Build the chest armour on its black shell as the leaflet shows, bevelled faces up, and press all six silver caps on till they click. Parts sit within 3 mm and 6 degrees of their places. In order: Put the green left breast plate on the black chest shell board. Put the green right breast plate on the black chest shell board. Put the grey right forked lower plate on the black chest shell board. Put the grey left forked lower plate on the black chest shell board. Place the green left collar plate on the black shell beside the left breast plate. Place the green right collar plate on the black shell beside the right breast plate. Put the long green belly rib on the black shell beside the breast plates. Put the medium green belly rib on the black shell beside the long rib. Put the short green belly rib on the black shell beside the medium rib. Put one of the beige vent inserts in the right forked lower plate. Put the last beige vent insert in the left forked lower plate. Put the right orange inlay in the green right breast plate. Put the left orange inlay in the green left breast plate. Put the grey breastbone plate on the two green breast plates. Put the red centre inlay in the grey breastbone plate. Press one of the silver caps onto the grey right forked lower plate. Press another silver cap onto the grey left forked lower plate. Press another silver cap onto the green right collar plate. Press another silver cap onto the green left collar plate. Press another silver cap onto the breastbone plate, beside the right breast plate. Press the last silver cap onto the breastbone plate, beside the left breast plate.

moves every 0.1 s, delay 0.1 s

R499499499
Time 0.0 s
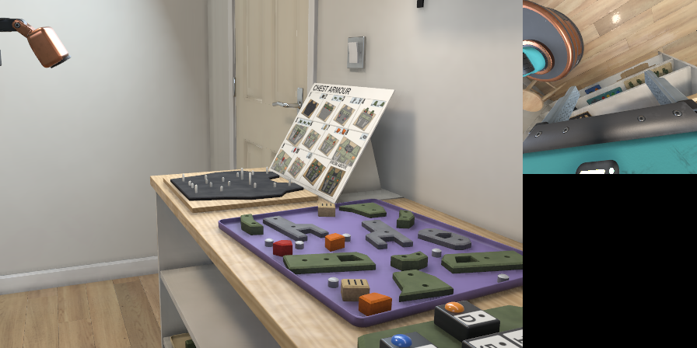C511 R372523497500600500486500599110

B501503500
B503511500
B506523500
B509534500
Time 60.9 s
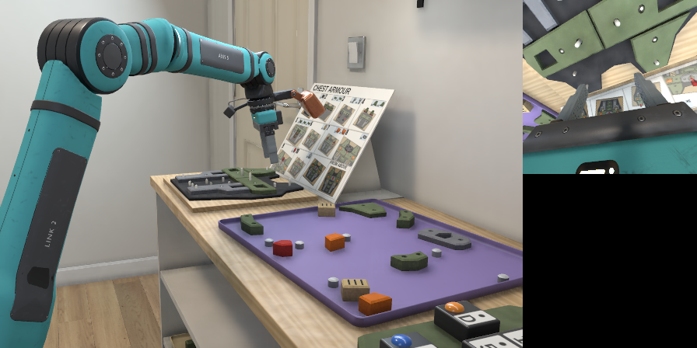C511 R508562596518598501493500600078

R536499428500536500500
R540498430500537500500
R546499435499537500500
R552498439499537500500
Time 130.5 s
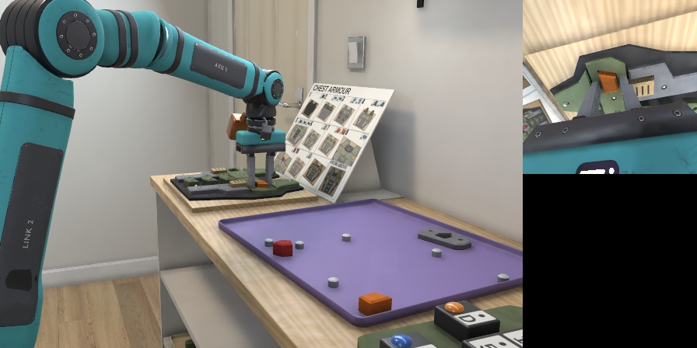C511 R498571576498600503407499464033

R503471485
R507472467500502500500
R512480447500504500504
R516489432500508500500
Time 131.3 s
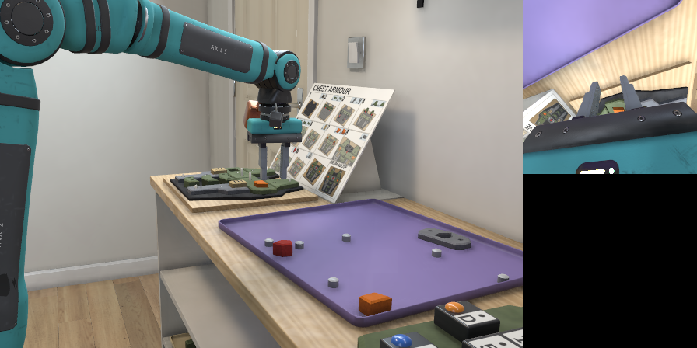C511 R507562540498600503401499483034

R518499423499526499500
R519499422499527500500
R519499422499527500500
R518499422498527500500
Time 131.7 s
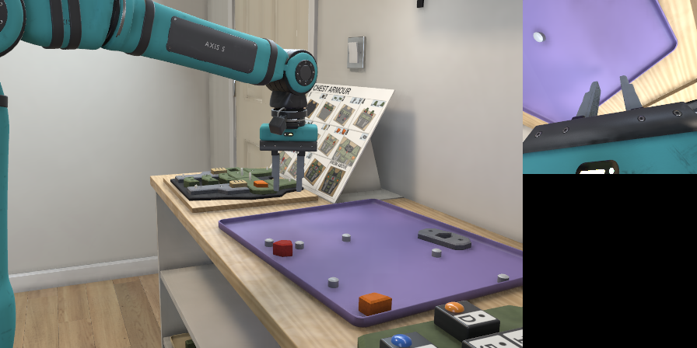C511 R514562513499600503401499515034

R518499423498527499500
R518499423498527499500
R519499422498527500500
R519499422498527500500
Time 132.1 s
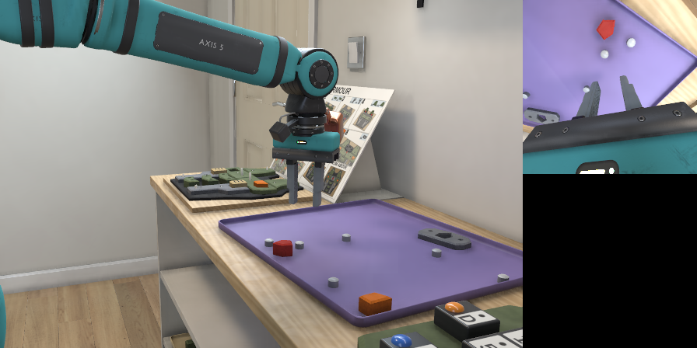C511 R520562487500600502412499547034

R519499422498527500500
R518499423498526500500
R518499422498526500500
R519499422499524500500
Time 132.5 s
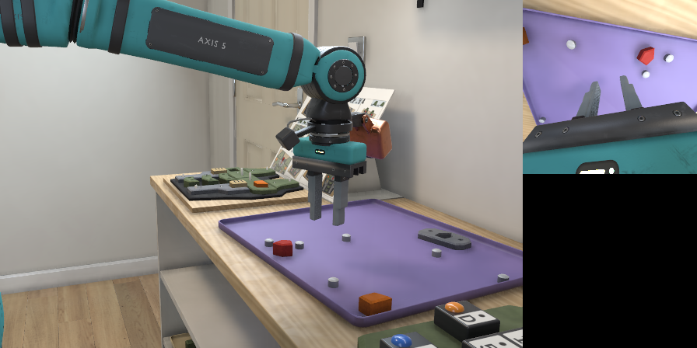C511 R527562460500600501431499572034

R519500422499521500500
R518502426498516500500
R516506431498512500500
R514513444498507499500
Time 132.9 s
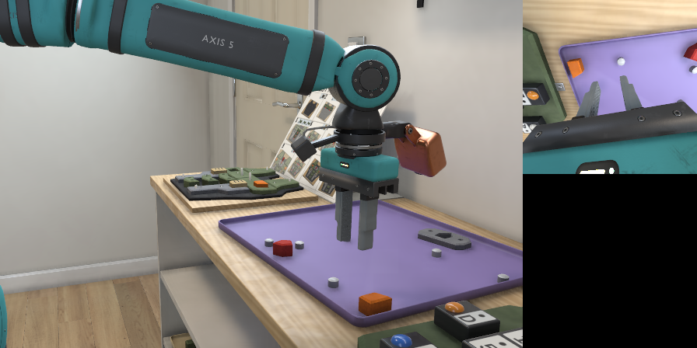C511 R533563434499600501448499586034

R510520458499504499500
R506522475
R503519487
R501513495
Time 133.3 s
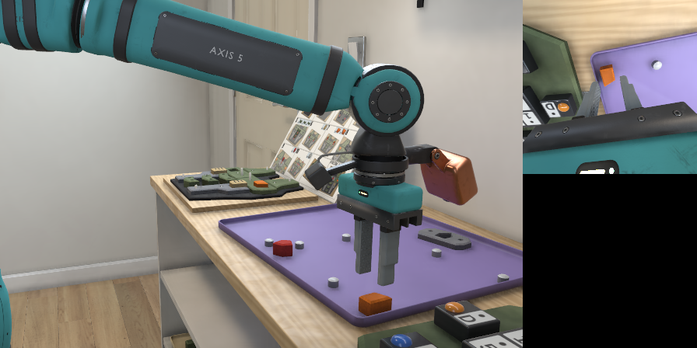C511 R536570422500600501452499587034

R499506499499500500500
hold
hold
hold
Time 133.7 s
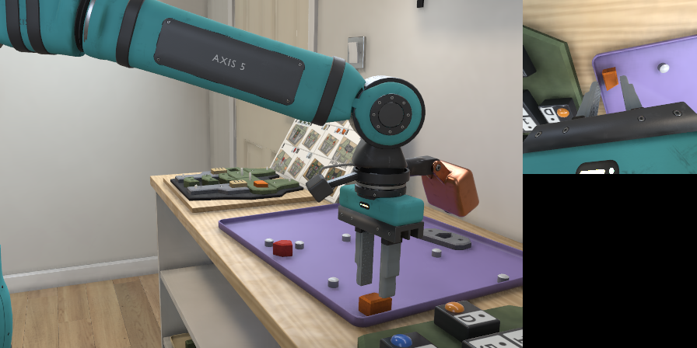C511 R536572422500600500452500587034

hold
hold
R500499501
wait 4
R499502500
R500505499
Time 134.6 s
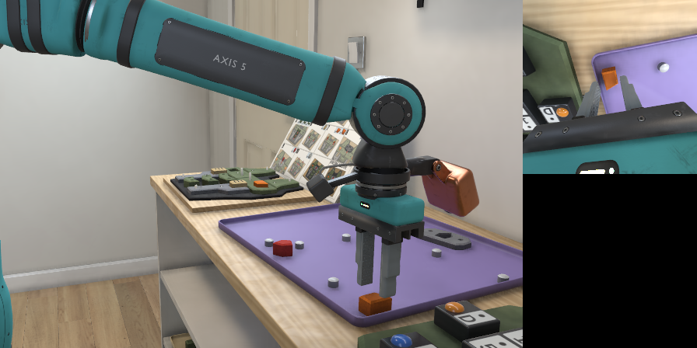C511 R536572422500600500452500587034

R500509499
R500511499
R499510500
R499508500
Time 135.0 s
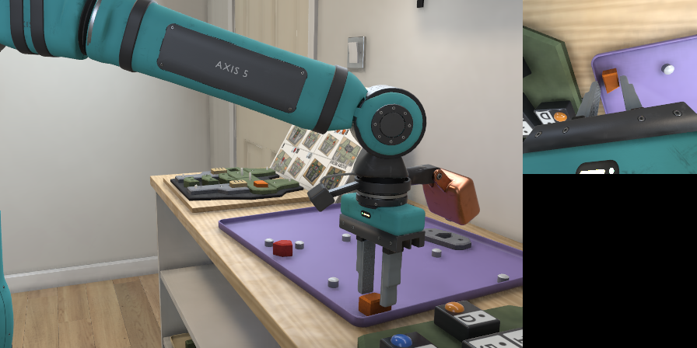C511 R537576422500600500452500588034

hold
R499501500500500500478
hold
hold
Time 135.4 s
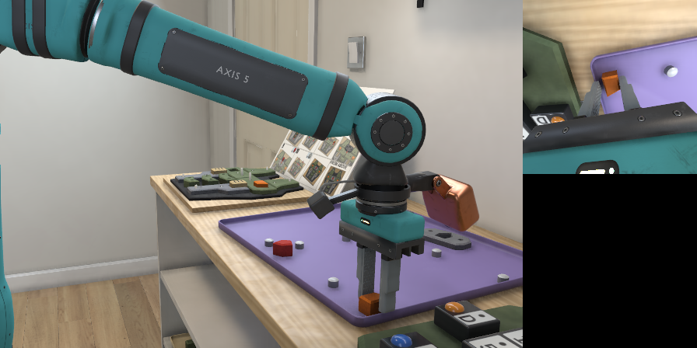C511 R537577422500600500452500588023

hold
R499498500
R499491500
R499481501
R498466506
R495456514
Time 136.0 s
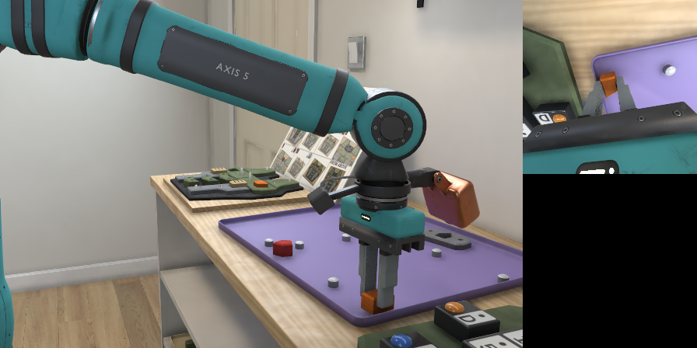C511 R537573422500600500452500588023

R489456534500498500500
R483465554500496500500
R480480571500493500500
R477491577500490500500
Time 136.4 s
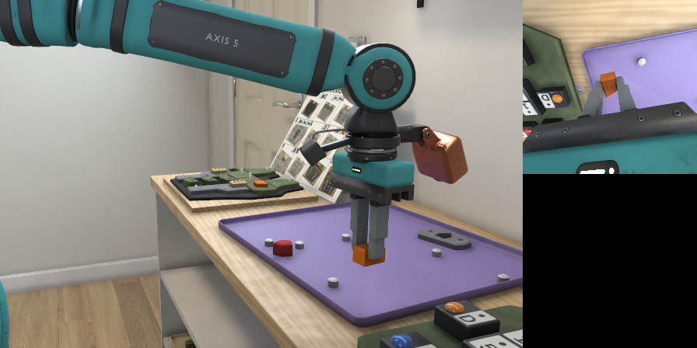C511 R533560435500600499449500586023

R477498580501487500500
R476499580501485500500
R477499580501482500500
R476499580501481500500
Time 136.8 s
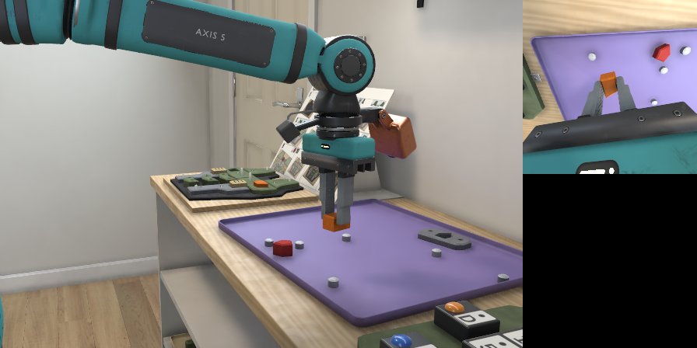C511 R525558463500600499436501577023

R477500580502480501500
R476500581502479501500
R477500581501479501500
R476500580501479500500
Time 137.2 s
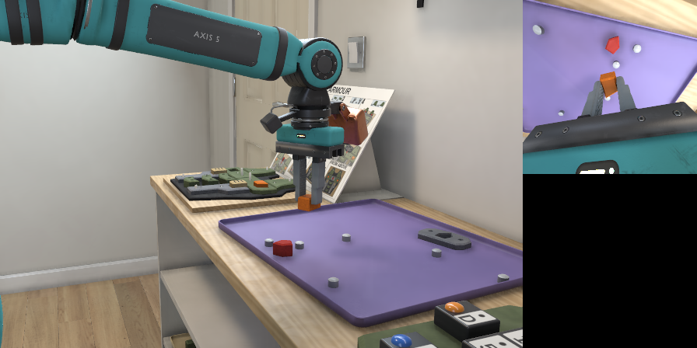C511 R517558491500600499419501559023

R477500580501479500500
R476499580501479500500
R477500580501479501500
R477499580501479501500
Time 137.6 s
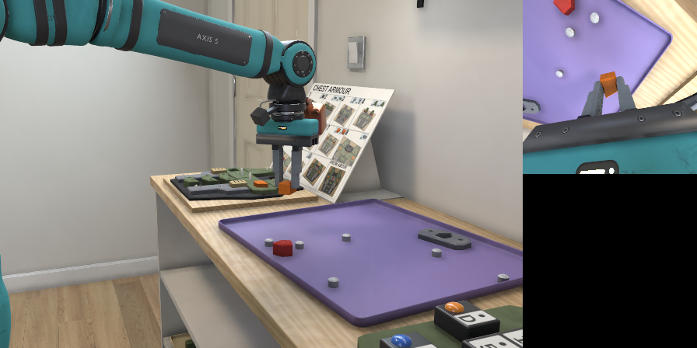C511 R509558519501600499407501536023

R477500580501479501500
R476500580501479500500
R477500580501479500500
R477500580501479501500
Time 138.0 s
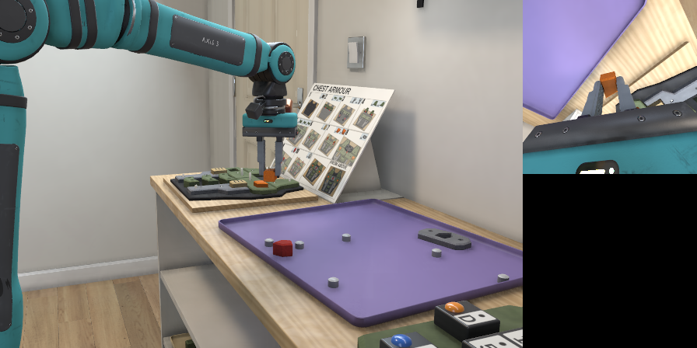C511 R501558547501600499401501511023

R477499580501479501500
R477500580501479501500
R476499580501481500500
R477500579501483500500
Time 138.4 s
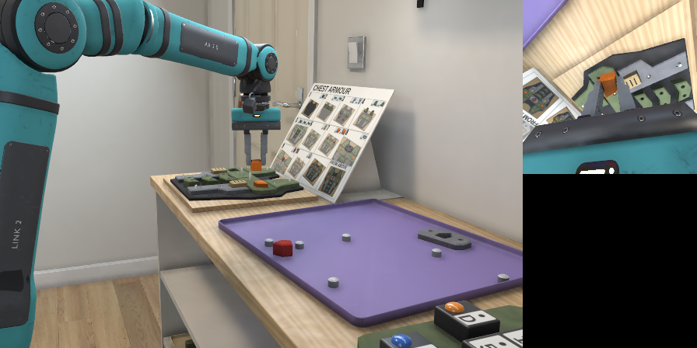C511 R494558575500600499401500486023

R477500579501485500500
R477500579501487501500
R478502576501491501500
R479506570501494500500
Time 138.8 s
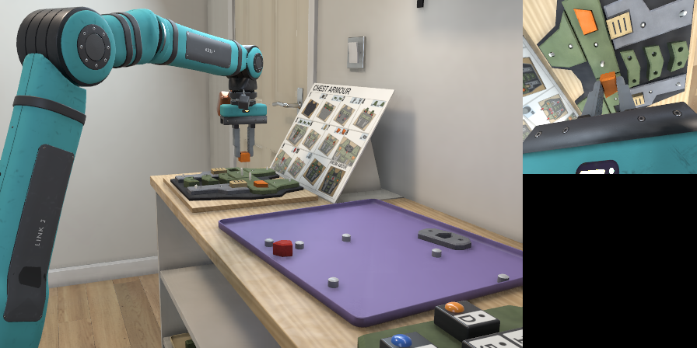C511 R486558603500600500405500469023

R484513556501496500500
R488519541
R493521523
R496518510
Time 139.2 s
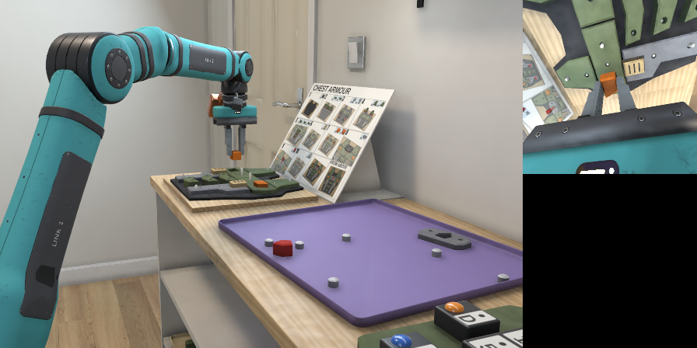C511 R480563622500600500407500464023

R498510501
hold
hold
hold
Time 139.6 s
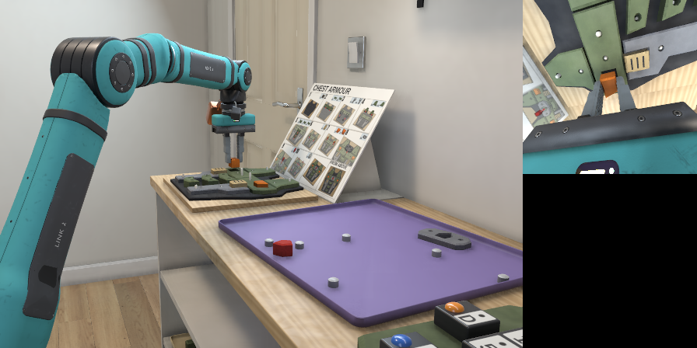C511 R480567624500600500407500464023

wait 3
R500498498
hold
hold
R499498499
hold
hold
R499499499
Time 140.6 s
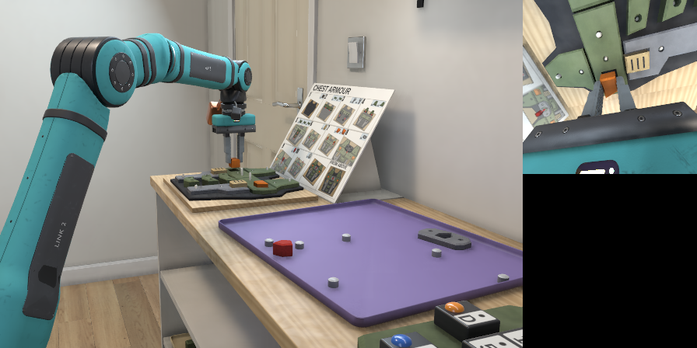C511 R480567624500600500407500464023

R498501500
R497503501
R498504501
R498505500
R499505499
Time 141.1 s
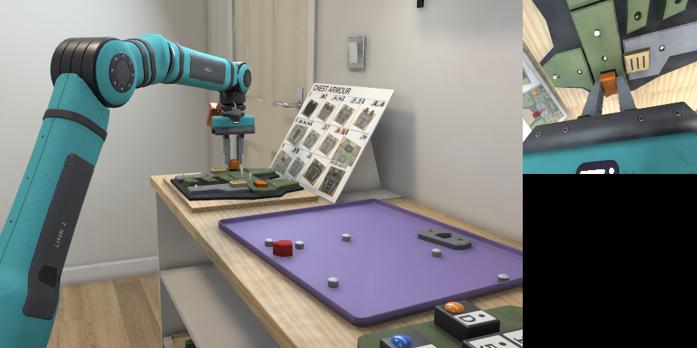C511 R479569624500600500407500464023

R499505499
R499505499
R499505499
R499505499
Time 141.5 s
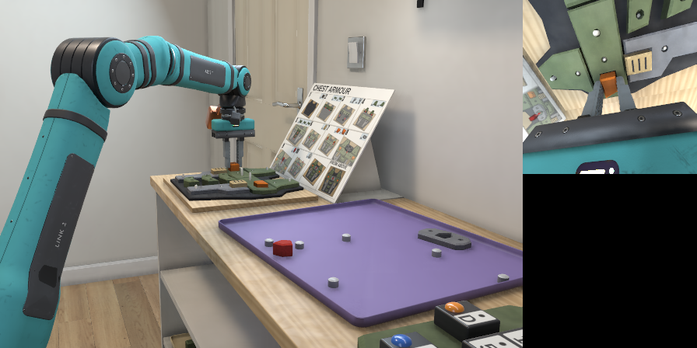C511 R479571624500600500407500464023

R499503499
hold
hold
R500499499500500500514
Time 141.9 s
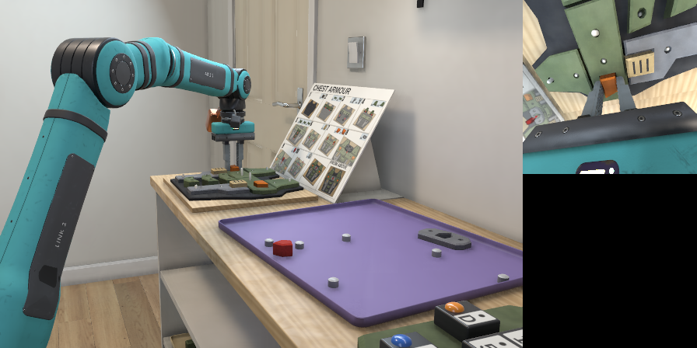C511 R479573624500600500407500464023

R500499499500500500510
hold
hold
R499498499
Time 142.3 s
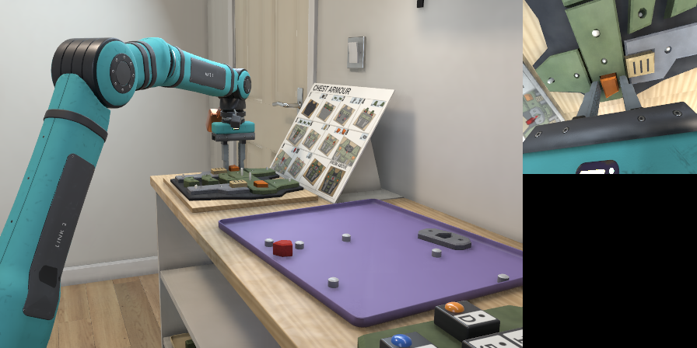C511 R479573624500600500407500464033

R499491499
R500482497
R506472490
R515469479
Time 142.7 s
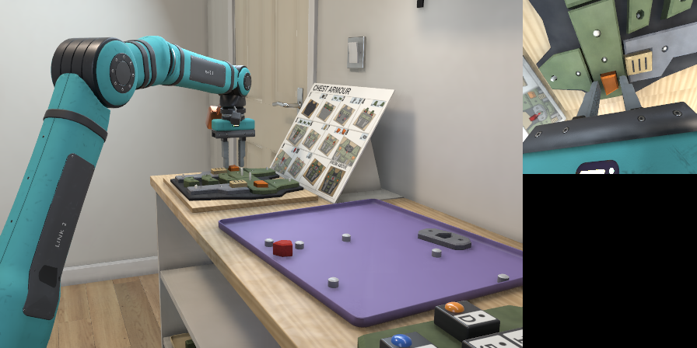C511 R480568623500600500407500464033

R528475463
R540485449500499500531
R547493440500498500500
R550497437500497500500
